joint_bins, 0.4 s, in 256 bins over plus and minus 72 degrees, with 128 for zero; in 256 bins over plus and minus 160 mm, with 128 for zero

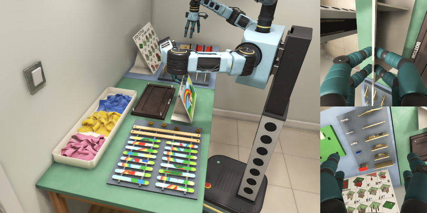R joints 91 48 -66 91 -89 115 134, 495 -253 321, 0 0 -100, 0 100 0, 112, tips 19 -66 131, 19 66 131, -19 66 131, -19 -66 131. L joints 94 43 -100 102 -61 89 75, 375 126 174, -44 -14 -88, 84 27 -47, 0, tips 19 6 130, 19 -6 130, -19 -7 131, -19 6 130. Torso joints 709. Base. Camera -69 1231 798, 39 -74 -56, -88 -48 2

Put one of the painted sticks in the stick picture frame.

128 128 128 128 128 128 128 255 128 128 128 128 128 128 128 128 128 128 128 128 128 130 128 136 127 124 136 0 128 128 128 128 128 128 128 128 128 128 128 128 128 128 128 128
